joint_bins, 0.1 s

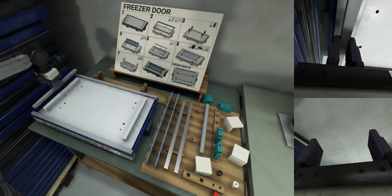R joints 13 109 3 132 115 -90 40, 309 -400 304, 0 0 -100, 0 -100 0, 94. L joints 78 104 -87 82 94 -80 0, 278 755 134, 4 1 -100, 38 -93 1, 15. Torso joints 305. Base. Head 44 48. Camera 217 54 625, 48 46 -74, 69 -72 0

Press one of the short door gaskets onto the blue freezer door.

128 128 128 128 128 128 128 255 127 126 126 120 130 131 121 1 128 128 128 128 128 128
